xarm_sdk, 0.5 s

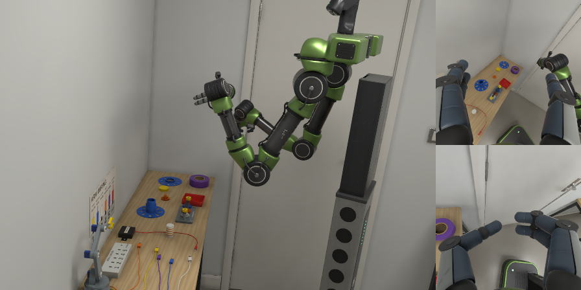R 536 -369 386, -8 -81 -58, -91 -17 37, 19, tips 0 -19 129, 12 18 131, -12 18 131. L 500 136 647, 67 -63 -39, -63 -76 14, 126, tips 0 75 145, 12 -74 147, -12 -74 147. Base. Camera -330 1849 1046, 40 -87 -30, -89 -44 9
right.set_servo_cartesian([536.5, -368.8, 385.7, 147.4, -46.5, -54.3])
right.set_gripper_position(130)
right.move_thumb(0.0, -18.7, 129.1)
right.move_index(11.5, 17.7, 130.7)
right.move_middle(-11.5, 17.7, 130.7)
left.set_servo_cartesian([500.0, 135.8, 646.6, 160.1, -65.3, -21.4])
left.set_gripper_position(850)
left.move_thumb(0.0, 75.2, 145.4)
left.move_index(11.5, -74.1, 146.5)
left.move_middle(-11.5, -74.1, 146.5)
base.move(0.0, 0.0, 0.0)

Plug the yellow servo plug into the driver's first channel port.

right.set_servo_cartesian([536.3, -367.3, 386.1, 147.2, -46.6, -54.2])
right.set_gripper_position(128)
right.move_thumb(0.0, -18.9, 129.2)
right.move_index(11.5, 17.6, 130.8)
right.move_middle(-11.5, 17.6, 130.8)
left.set_servo_cartesian([500.0, 137.7, 646.4, 159.7, -65.4, -21.1])
base.move(6.8, 101.4, 4.3)
